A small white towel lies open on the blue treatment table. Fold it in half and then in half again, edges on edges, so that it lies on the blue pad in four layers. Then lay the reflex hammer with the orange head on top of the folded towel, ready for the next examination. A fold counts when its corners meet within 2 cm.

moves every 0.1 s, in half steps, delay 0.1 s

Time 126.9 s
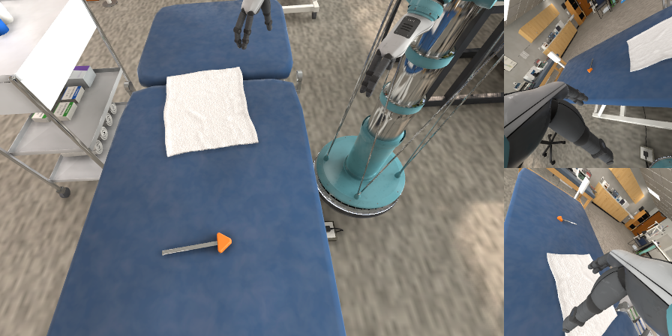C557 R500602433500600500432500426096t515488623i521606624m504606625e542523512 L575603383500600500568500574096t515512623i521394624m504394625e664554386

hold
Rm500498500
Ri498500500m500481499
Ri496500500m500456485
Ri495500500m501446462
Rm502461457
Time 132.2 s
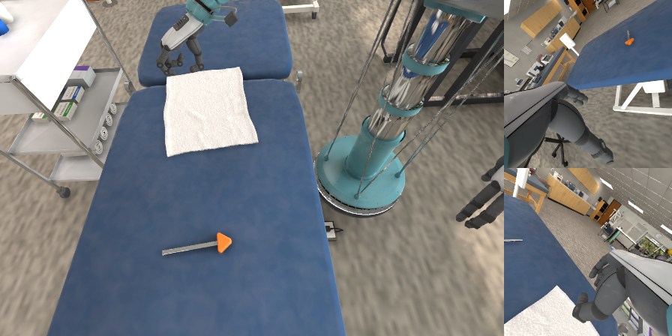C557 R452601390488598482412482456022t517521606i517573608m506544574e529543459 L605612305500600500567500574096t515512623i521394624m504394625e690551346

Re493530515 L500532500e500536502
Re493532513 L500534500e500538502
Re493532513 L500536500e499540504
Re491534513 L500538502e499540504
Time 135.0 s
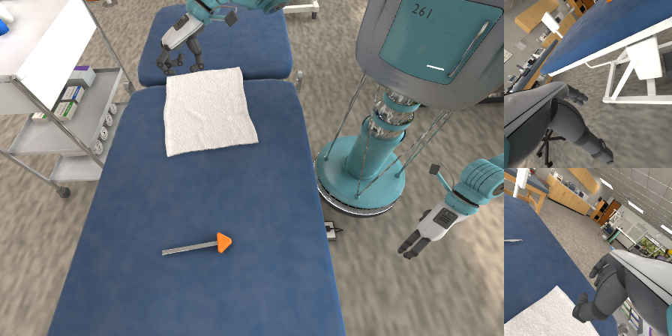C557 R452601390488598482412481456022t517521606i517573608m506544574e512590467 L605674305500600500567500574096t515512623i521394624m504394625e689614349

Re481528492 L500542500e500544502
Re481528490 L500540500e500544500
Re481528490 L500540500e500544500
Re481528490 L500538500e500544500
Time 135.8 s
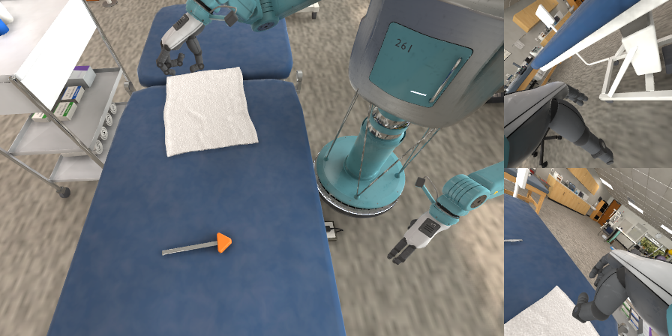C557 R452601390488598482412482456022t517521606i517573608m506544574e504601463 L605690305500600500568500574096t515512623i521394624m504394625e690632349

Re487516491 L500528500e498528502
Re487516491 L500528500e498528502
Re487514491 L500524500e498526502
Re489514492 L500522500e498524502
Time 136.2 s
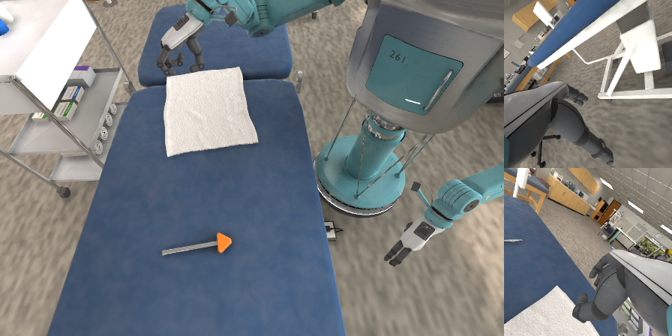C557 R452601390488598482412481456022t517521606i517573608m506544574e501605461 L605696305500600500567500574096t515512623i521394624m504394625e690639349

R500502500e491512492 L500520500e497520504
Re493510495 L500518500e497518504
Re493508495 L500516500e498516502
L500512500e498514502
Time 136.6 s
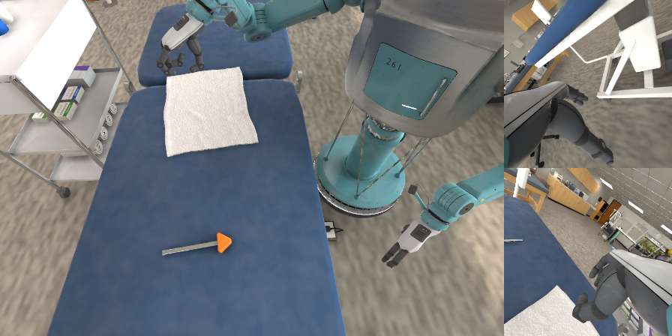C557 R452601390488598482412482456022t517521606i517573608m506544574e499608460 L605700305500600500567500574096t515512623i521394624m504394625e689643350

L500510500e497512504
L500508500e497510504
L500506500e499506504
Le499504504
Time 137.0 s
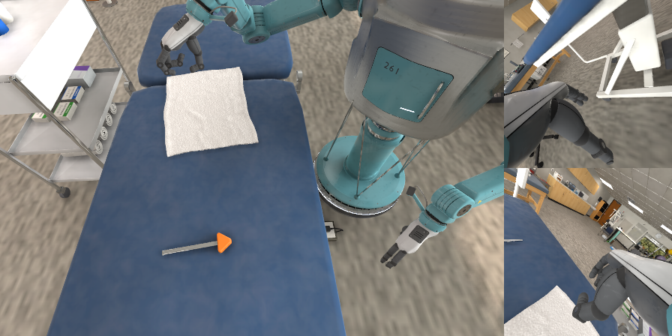C557 R452601390488598482412482456022t517521606i517573608m506544574e498609459 L605702305500600500568500574096t515512623i521394624m504394625e689645350

hold
hold
hold
R498508498 L500506500
R498520498e499520496 L500518500e497518507
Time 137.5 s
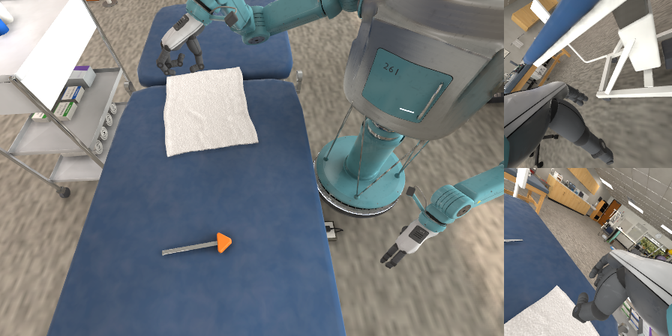C557 R452601390488598482412482456022t517521606i517573608m506544574e498609459 L605703305500600500567500574096t515512623i521394624m504394625e689646351

R498534498e493536495 L502532502e496534511
R498548498502500498500e491548494 L502546502500500498500e496546511
R498552500e493552497 L500552500e492548509
R500558500e494556501 L500556500e492546511
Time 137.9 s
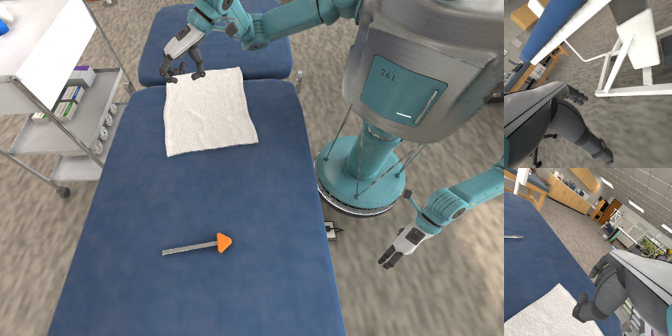C557 R452608389489598483412482456022t517521606i517573608m506544574e497616458 L605709306501600500567499574096t515512623i521394624m504394625e688652352

R500552500e494552501 L500552500502500500500e494544509
R498544500e492548498 L500546500e497542506
R500542500e490546498 L500542500e497540504
R500544500e490546498 L500542502e497540506
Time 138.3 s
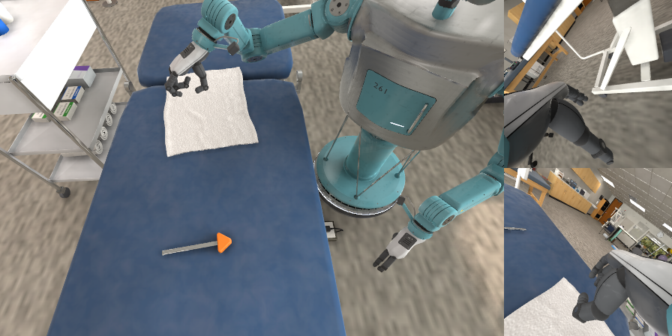C557 R452619389489598483412482456022t517521606i517573608m506544574e495627458 L605720306501600501568499574096t515512623i521394624m504394625e687661354

R500544500e490546498 L500542500e497540506
R500542500e490546498 L500542500e497540506
R500542500e490544498 L500542500e497540506
R500542500e490544500 L500542500e497540506
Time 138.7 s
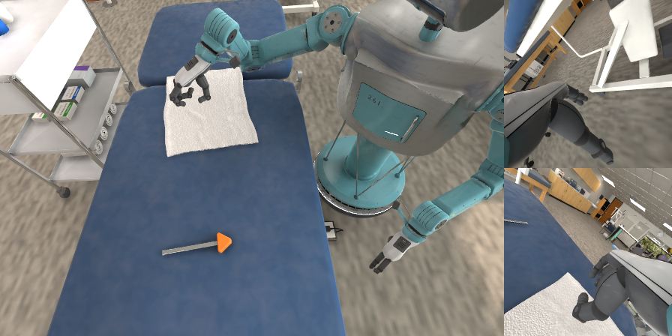C557 R452628389489598483412482456022t517521606i517573608m506544574e494637458 L606729306501600501567499574096t515512623i521394624m504394625e686670355

R500542500e490544500 L500542500e497540506
R500542500e490544500 L500544500e497540507
R502540502e490544500 L500542500e495538507
R495502503 L498500502e500498498
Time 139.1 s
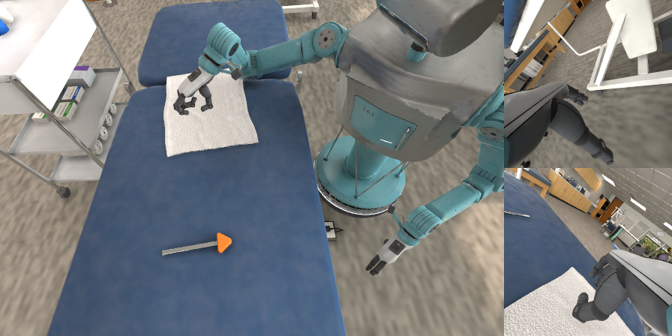C557 R452636389488598483412482456022t517521606i517573608m506544574e492645458 L606737305500600501567499574096t515512623i521394624m504394625e686678356

Le501500496
hold
hold
hold
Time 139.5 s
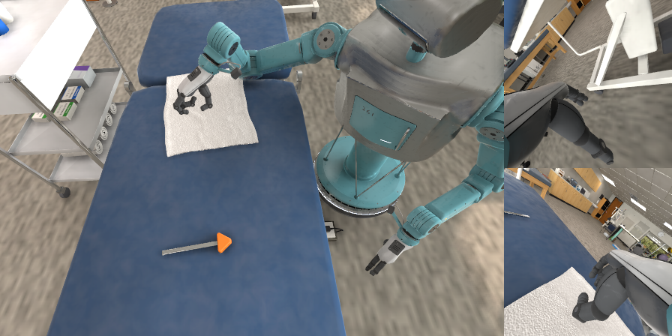C557 R451636390489598483412482456022t517521606i517573608m506544574e492645458 L605737306501600501568499574096t515512623i521394624m504394625e685677356

hold
Re497480524
Re496454552
Re497436560
Re500432555
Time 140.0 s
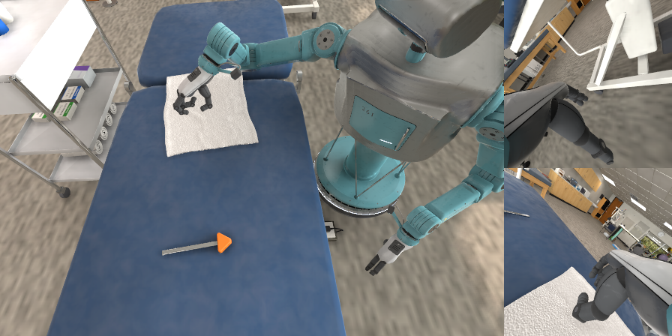C557 R451636390489598483412482456022t517521606i517573608m506544574e491640463 L605737306501600501568499574096t515512623i521394624m504394625e685678356

Re503432549
R500500498e504434542
Re506442534
Re506452523
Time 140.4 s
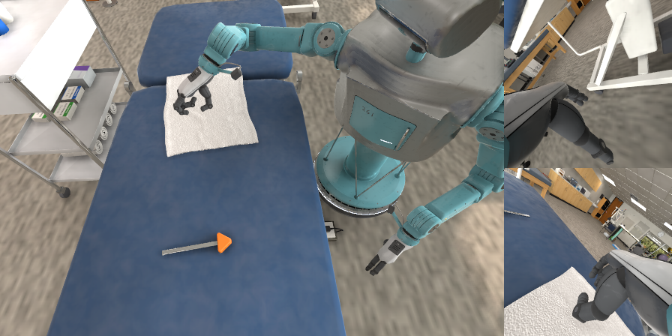C557 R452636389489598483412482456022t517521606i517573608m506544574e491626473 L605737306501600501567499574096t515512623i521394624m504394625e685678356

Re505460517
Re504468513
Re504474511
R500500502
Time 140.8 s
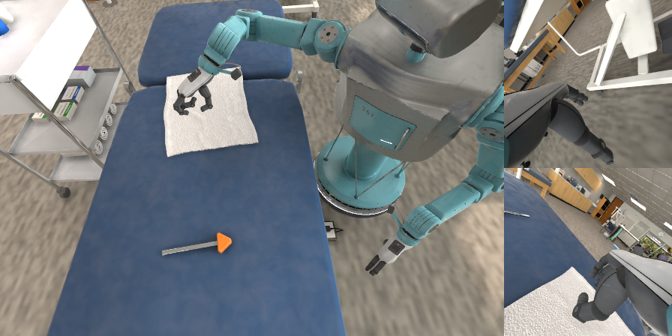C557 R451636389489598483412483456022t517521606i517573608m506544574e492618476 L605737306501600501568499574096t515512623i521394624m504394625e685678356

Re503482507
hold
Re501484504
hold
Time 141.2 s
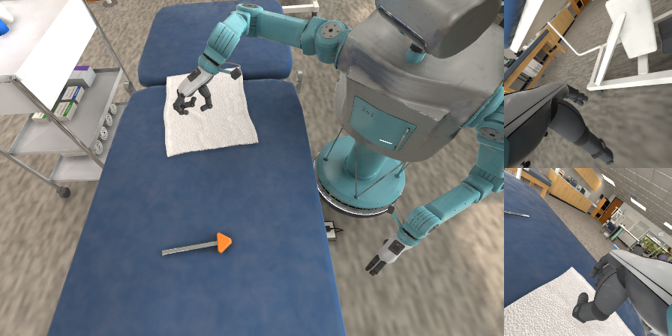C557 R451636390489598483412483456022t517521606i517573608m506544574e493614478 L605737306501600501567499574096t515512623i521394624m504394625e685678356

Re501486504
hold
hold
hold
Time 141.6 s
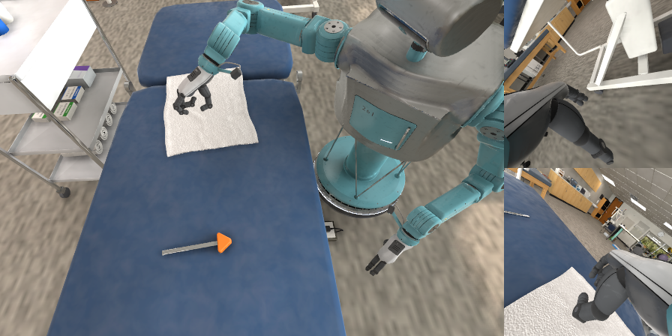C557 R451636390489598483412482456022t517521606i517573608m506544574e493612479 L605737306501600501568499574096t515512623i521394624m504394625e685677356

hold
hold
R489502494500504498500
R478502486501510494500
R462504476502514488500
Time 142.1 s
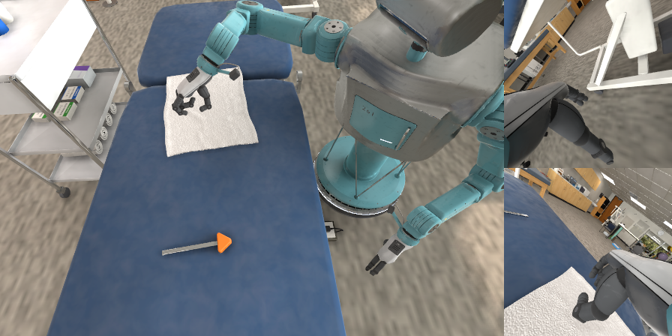C557 R450636389490598483411484458022t517521606i517573608m506544574e493612478 L605737306501600501567499574096t515512623i521394624m504394625e685677356

R449504470501514486500
R436508463501516486500
R428510460501518486500
R432512461503518486500
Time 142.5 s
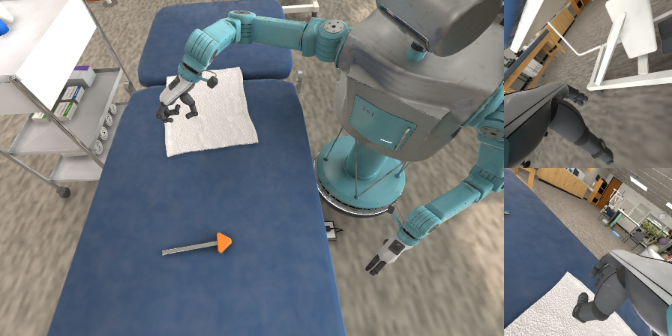C557 R439638382499599485405494468022t517521606i517573608m506544574e487614466 L605737306501600501567499574096t515512623i521394624m504394625e685677356

R441512466503516486500
R456510475502512490500
R467510481501510494500
R481506490
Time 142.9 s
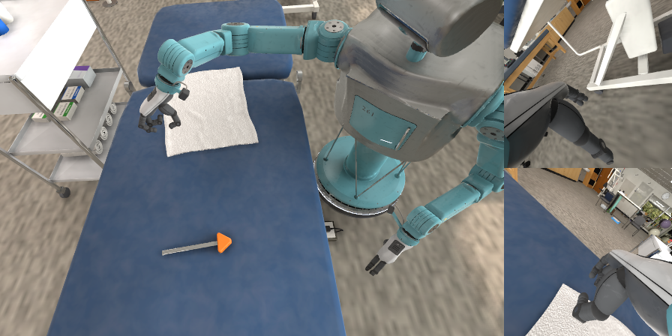C557 R428640376507599486403504478022t517521606i517573608m506544574e483614450 L605737306501600501567499574096t515512623i521394624m504394625e685677356

hold
hold
hold
hold
R499516496
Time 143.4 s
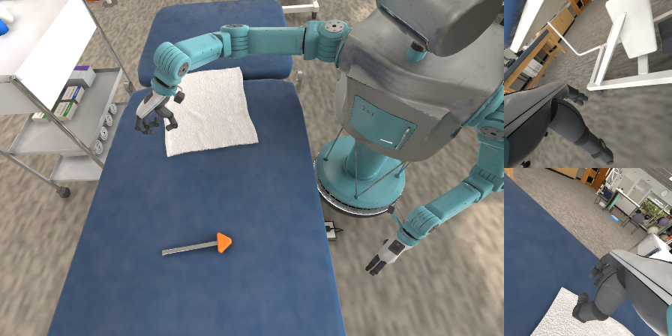C557 R427640375507599486402504480022t517521606i517573608m506544574e482614447 L605737306501600501567499574096t515512623i521394624m504394625e685677356

R498534489e500506500
R497556485
R498564487
R500562492
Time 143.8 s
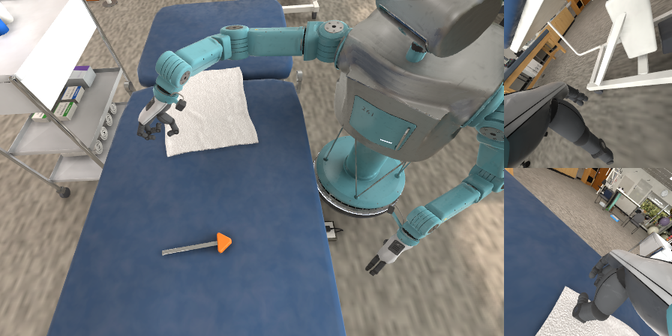C557 R426647373507599486402504480022t517521606i517573608m506544574e482616447 L605737306501600501568499574096t515512623i521394624m504394625e685677356

R499552496
R500536498
R500524498
hold
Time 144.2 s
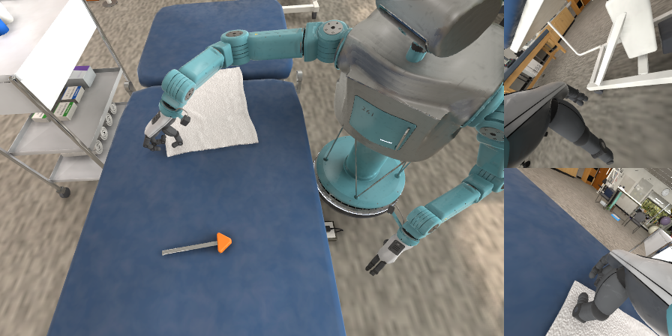C557 R426658372507599486402504479022t517521606i517573608m506544574e483620447 L605737306501600501567499574096t515512623i521394624m504394625e685677356

R500504500500498500500
hold
hold
hold
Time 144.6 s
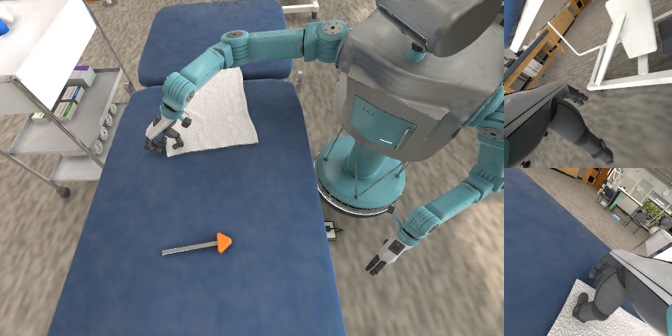C557 R426659372507599486402504479022t517521606i517573608m506544574e483621447 L605737306501600501568499574096t515512623i521394624m504394625e685677356

hold
R500504500498502500500
R500508500
R500510500
R500510498
R500510500
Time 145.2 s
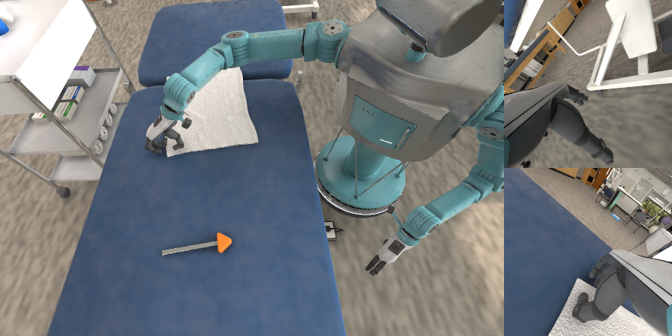C557 R426661372507599485402504479022t517521606i517573608m506544574e483621448 L605737306501600501567499574096t515512623i521394624m504394625e685677356

R500510500
R500510500
R500500500
Rt500500501
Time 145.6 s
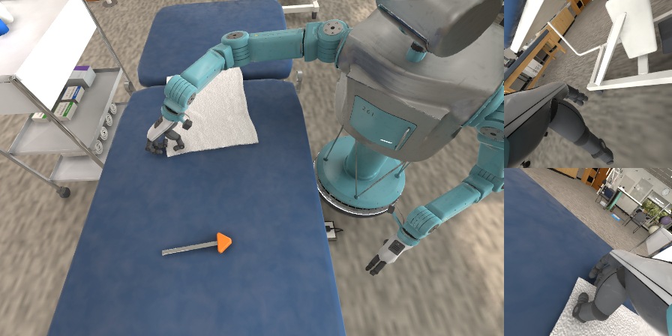C557 R426662372507599485402504479022t517521606i517573607m506544574e483622448 L605737306501600501568499574096t515512623i521394624m504394625e685677356

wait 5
R500504500
hold
R500506500
hold
Rt499499501
hold
hold
R502506500t500503500i500496500
R506506501t500502500i500498500
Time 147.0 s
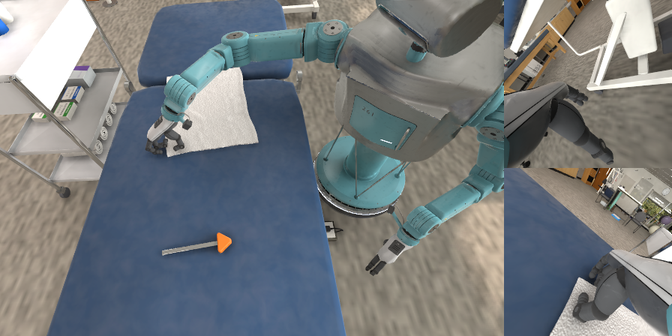C557 R426661372507599485402504479022t516522606i517573608m506544574e483622448 L605737306501600501567499574096t515512623i521394624m504394625e685677356

R507506503t501504499i501496498m500500497
R508506502t501504499i501496498
R508506502t501505499i501495498m500500497
R508504502t500503500i500497500m500500497
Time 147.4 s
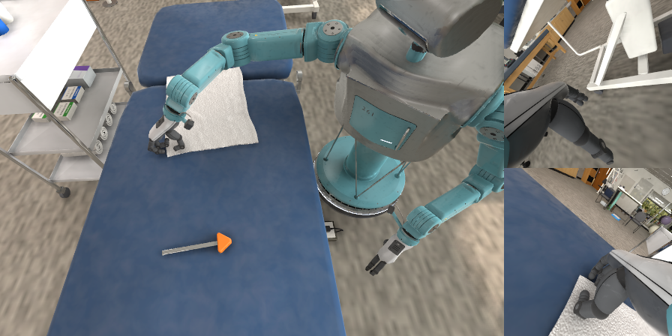C557 R428662372507599485402504479015t517526605i517568606m506544572e483622449 L605737306501600501567499574096t515512623i521394624m504394625e685677356

R508504502t500504500i500496499m500500497
R508504502t500504500i500496499m500500497
R508504502t501503500i501496499m500500497
R506504501t501503501i501496500m500500497
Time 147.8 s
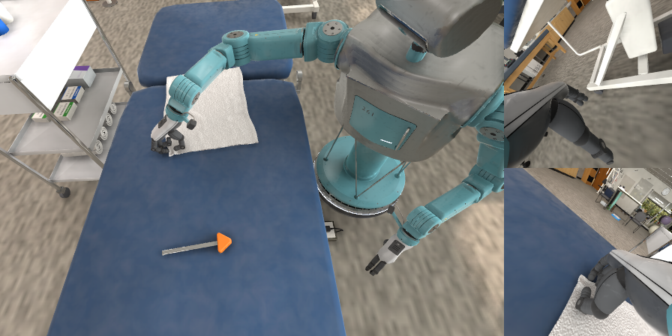C557 R429662372507599485402504480006t517532603i518563605m506544568e483622450 L605737306501600501568499574096t515512623i521394624m504394625e685677356

R504504501t501503501i501496500m500500497
Ri500496500m500500497
Rt500503500i500496500m500501498
Rt500503500m500501498
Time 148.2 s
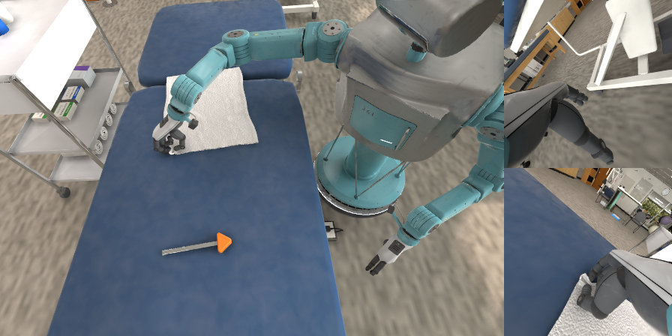C557 R430662372507599485402504479000t518536604i519559605m506544564e483622450 L605737306501600501568499574096t515512623i521394624m504394625e685677356

Rt500504500i500496499
Ri501496499
R500506500t500503500i501496499
Rt500503500i501495499
hold
R498502489t500504499
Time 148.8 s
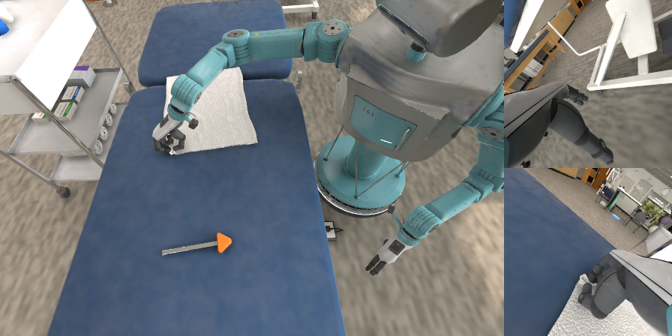C557 R430662372507599485402504479000t518539604i519557607m506545563e483622450 L605737306501600501568499574096t515512623i521394624m504394625e685677356

R495498473502498502500i500495498
R493494452
R490492433499498504500t500505499
R489492420
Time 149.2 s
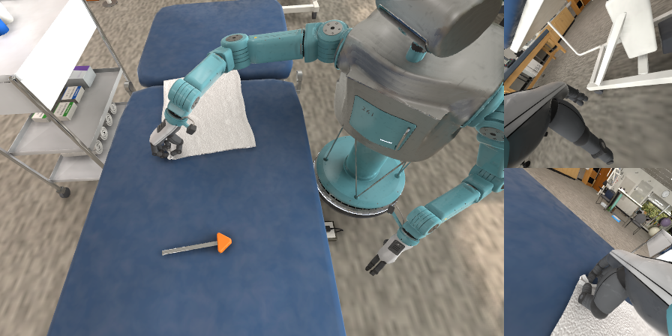C557 R429661366506599486402503479000t518539604i519556607m506545563e483622445 L605737306501600501567499574096t515512623i521394624m504394625e685678356

R490492417499500506500i501494497
R490492417499500506500
R491494417499498506500t500505498
R497488418497498506500
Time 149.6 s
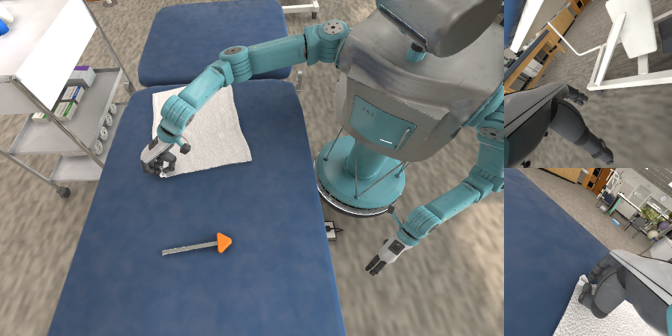C557 R427659348503599485402500478000t518539605i519556607m506545563e483622428 L605737306501600501567499574096t515512623i521394624m504394625e685677356

R507480422497498507500
R521466441498498508500e512478458
R540454473498498508500
R553444498498498508500
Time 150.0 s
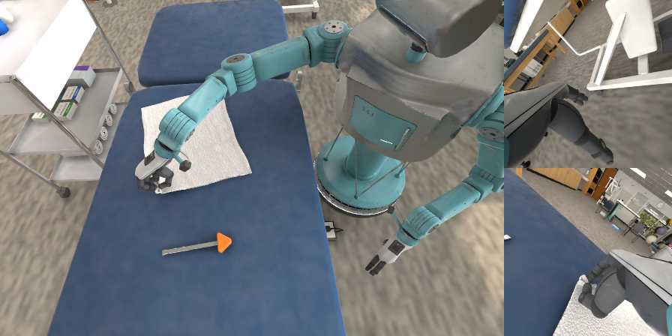C557 R429654334499599484403495476000t518540605i519556608m506545563e486619413 L605737306501600501567499574096t515512623i521394624m504394625e685678356

R562444508499498506500
R568448509499498504500
R569454513500498502500
R572460516500498502500
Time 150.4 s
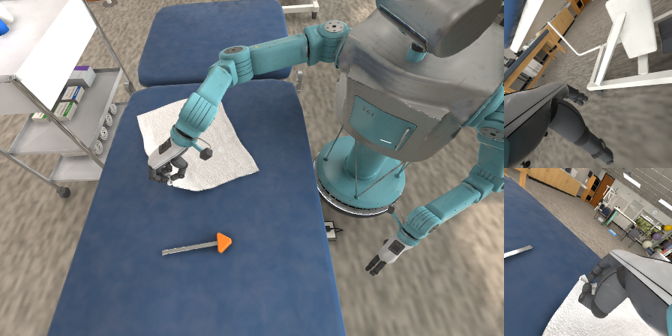C557 R442643335495598483404490475000t518540605i519556608m506545563e484616419 L605737306501600501567499574096t515512623i521394624m504394625e685677356

R576466519500498502500e495488526
R577474521500498502500e495488526
R577482525500498502500
R571492524500498502500
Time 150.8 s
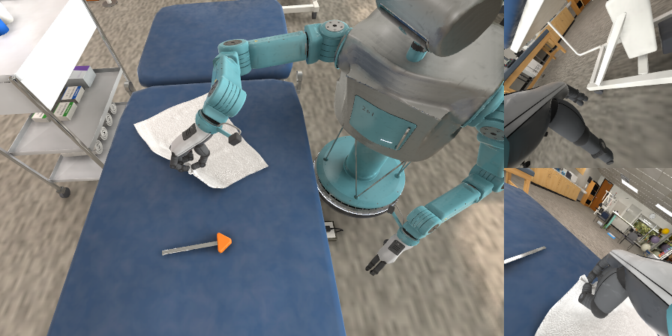C557 R458636339492598482404487474000t518540605i519556608m506545563e483614425 L605737306501600501568499574096t515512623i521394624m504394625e685677356

R557496521
R538500515502500500500
R517502507
hold
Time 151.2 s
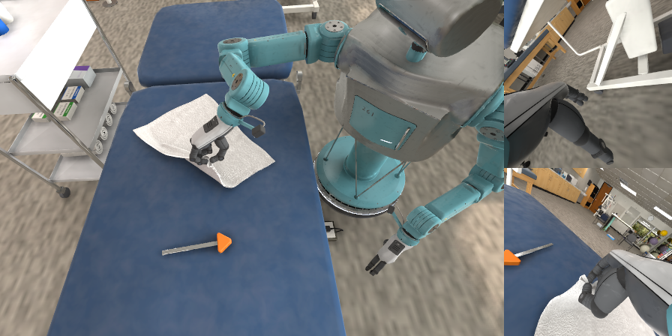C557 R468635343491598481405486473000t518540605i519556608m506545563e483614427 L605737306501600501568499574096t515512623i521394624m504394625e685677356

hold
hold
hold
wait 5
R500502500 L500496500
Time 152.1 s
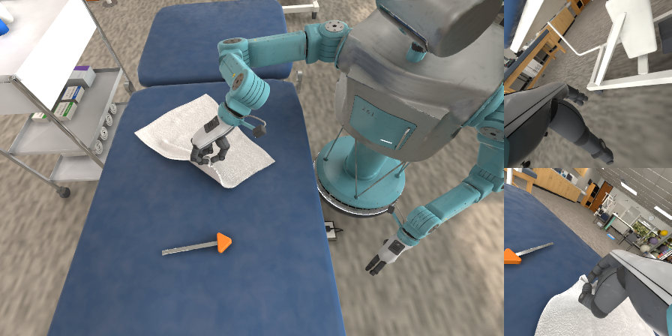C557 R468635343491598482405486473000t518540605i519556608m506545563e483614427 L605737306501600501568499574096t515512623i521394624m504394625e685677356

Re503492505 L500490500e497494506
Re505486507 L500482500e496488509
Re507484507 L500478500e496482509
R500504500e509486508 L500476500e497480506
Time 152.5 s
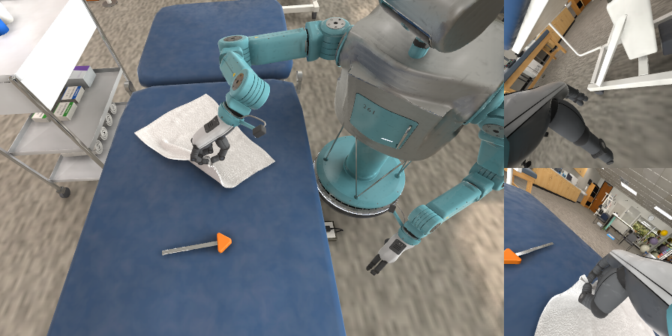C557 R468635343491598482405486473000t518540605i519556608m506545563e483613428 L605734306501600501568499574096t515512623i521394624m504394625e685676357

Re511482508 L498470498e497476506
Re513478509 L500464500e499472506
Re515474509 L500460500e499468506
Re515474509 L500460500e498464508
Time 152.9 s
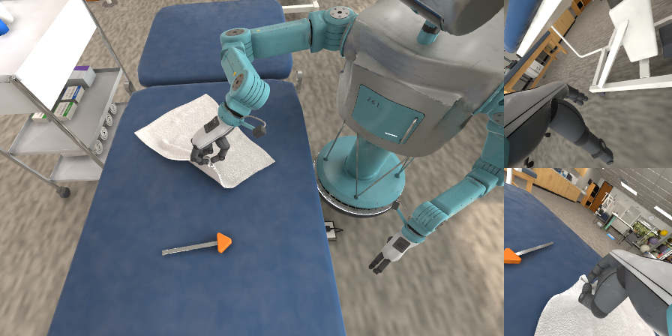C557 R468636343491598482405486473000t518540605i519556608m506545563e485609429 L605727305501600501568499574096t515512623i521394624m504394625e684671358

Re517472507 L500458500500500502500e498462508
Re517472507 L500456500e499462506
Re515472507 L500456500e499462504
Re515474507 L500456500e497464504
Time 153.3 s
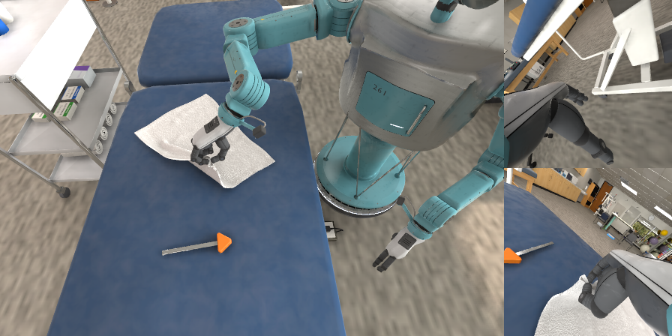C557 R469636343491598482405487473000t518540605i519556608m506545563e489603431 L605718305500600501568500574096t515512623i521394624m504394625e684663360

R500500500e515474505 L500458500e497464504
Re515474505 L500460500e497464504
Re516472503 L500462500e497464504
R500500500e516474503 L500466500e497466506
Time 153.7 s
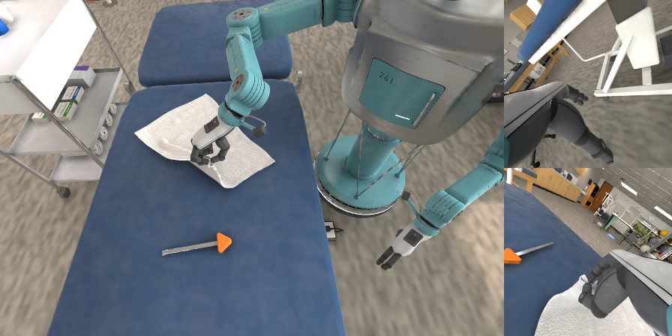C557 R468636343491598482405487473000t518540605i519556608m506545563e492597432 L605709305500600501568499574096t515512623i521394624m504394625e684656360

R500498500e514478503 L500472500500500498500e495470503
Re510484502 L500476500e497476504
Re508488502 L500480500e499482504
R500498500 L500486500e499488504
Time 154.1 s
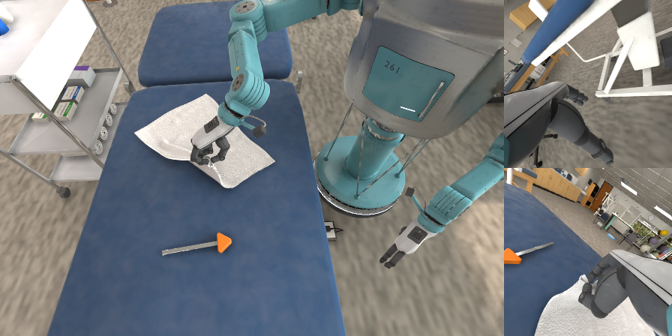C557 R468636343491598482405487473000t518540605i519556608m506545563e495593432 L605704306501600501568499574096t515512623i521394624m504394625e683649361

L500492500e499492504
L500496500
hold
hold
hold
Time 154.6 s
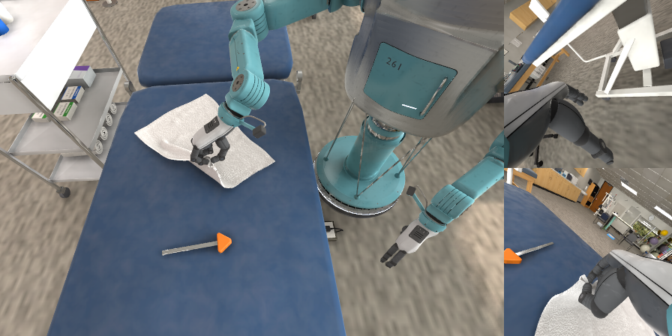C557 R468636343491598482405487473000t518540605i519556608m506545563e496591432 L605702306501600501568499574096t515512623i521394624m504394625e682648362

R515494505502496500500
R535492511504490499500
R552492518506484499500
R561496524507482497500
